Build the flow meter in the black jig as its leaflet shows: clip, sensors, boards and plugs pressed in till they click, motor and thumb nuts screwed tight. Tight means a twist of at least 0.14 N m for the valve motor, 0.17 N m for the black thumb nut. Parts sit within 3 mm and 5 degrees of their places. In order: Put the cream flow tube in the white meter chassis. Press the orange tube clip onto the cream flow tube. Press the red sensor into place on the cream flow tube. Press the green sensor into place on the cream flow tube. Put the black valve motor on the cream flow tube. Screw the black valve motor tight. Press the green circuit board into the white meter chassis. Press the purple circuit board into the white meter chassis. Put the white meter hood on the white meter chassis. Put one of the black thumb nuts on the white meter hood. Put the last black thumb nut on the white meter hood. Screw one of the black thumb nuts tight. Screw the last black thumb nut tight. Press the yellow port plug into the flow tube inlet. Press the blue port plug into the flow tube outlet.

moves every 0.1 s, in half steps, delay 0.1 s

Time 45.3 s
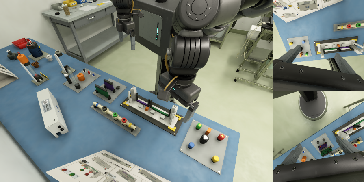C547 R484590423500600500557500418110e437518462 L528595317500600500443500582110e585511339

hold
B499500504
B498500513
B496500527
L504500500 B493500542
L506500500 B490500554
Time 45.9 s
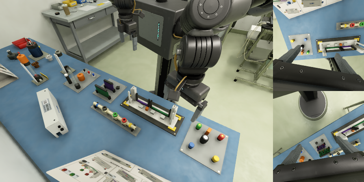C547 R488590420500600500563500422110e439518456 L539595317500600500437500578110e595511343

L508500501 B489499564
B488499571
R502500501 L502498501 B487499577
B487499578
B487499578
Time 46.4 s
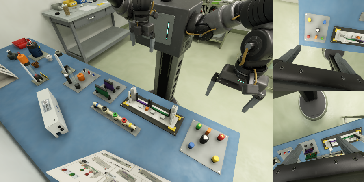C547 R510590412500600500580500441110e452518434 L585595325500600500420500559110e632511365

B487499576
B488499570
B489499563
B491499551
R496500500 L496500500 B493500539
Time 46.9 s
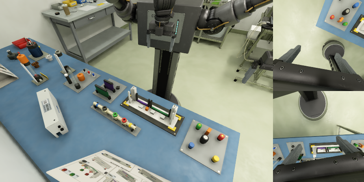C547 R530590409500600500592500462110e469518417 L625595344500600500408500538110e660511394

B496500526
L494500498 B498500513
R496500498 L495500496
hold
hold
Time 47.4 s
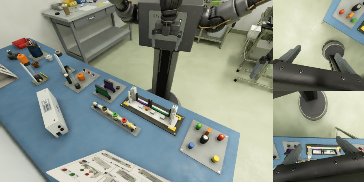C547 R534590409500600500594500466110e473518414 L631595348500600500406500534110e665511400

L499498502
hold
hold
hold
R473514482500516500495e475496507
